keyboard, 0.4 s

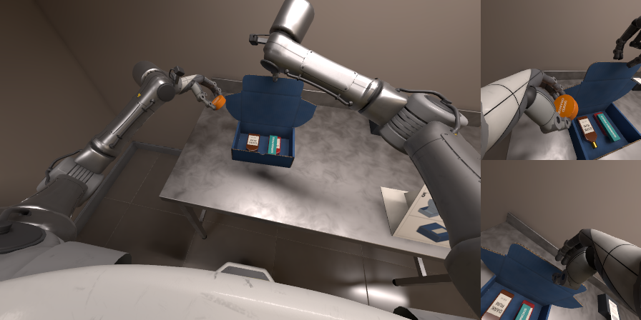R 121 358 620, 2 100 10, 17 -10 98, 26, tips 15 29 134, 26 72 135, 7 72 135, -11 44 72. L -93 445 587, 67 73 -12, -16 -1 -99, 49, tips 13 -19 134, 27 -85 135, 7 -84 135, -11 -47 60. Base. Camera 675, 0 82 58, 100 0 0

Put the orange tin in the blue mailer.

R> f31 x8 thumb 1 5 -2 index -1 -4 -1 middle 0 -4 -1 L> x15
